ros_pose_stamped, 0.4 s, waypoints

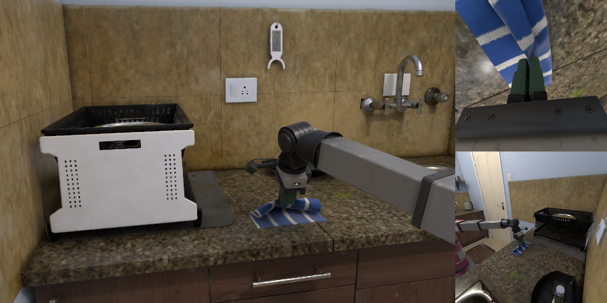R 275 -952 56, -2 -35 -94, -4 -93 35, 2. Camera 599 -89 397, -19 -96 -23, -98 19 -1
pose: {position: {x: 0.2750, y: -0.9519, z: 0.0564}, orientation: {x: 0.983, y: -0.022, z: -0.004, w: 0.180}}
gripper: {position: 0.0022}

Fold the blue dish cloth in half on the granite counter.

pose: {position: {x: 0.2763, y: -0.9354, z: 0.0325}, orientation: {x: 0.976, y: -0.022, z: -0.004, w: 0.216}}
gripper: {position: 0.0000}
